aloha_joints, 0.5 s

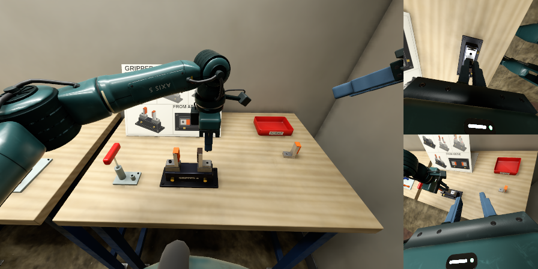R joints 97 95 -50 132 -71 79 28, 352 -307 347, 66 31 -69, 32 -94 -13, 40. L joints 94 0 -84 76 -88 97 -23, 451 -75 155, 1 0 -100, -99 16 0, 9. Torso joints 369. Base. Head -8 39. Camera 114 -11 469, 77 -10 -63, -13 -99 0
[1.635, 0.001, -1.464, 1.325, -1.540, 1.690, -0.400, 0.08, 1.689, 1.658, -0.878, 2.296, -1.243, 1.382, 0.489, 0.37, 0.369, 0.000, 0.000, 0.000, -0.132, 0.681]

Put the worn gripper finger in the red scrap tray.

[1.656, 0.283, -1.426, 1.503, -1.505, 1.745, -0.497, 0.00, 1.673, 1.137, -1.075, 2.210, -1.594, 1.629, 1.031, 0.37, 0.371, 0.000, 0.000, 0.000, -0.134, 0.679]
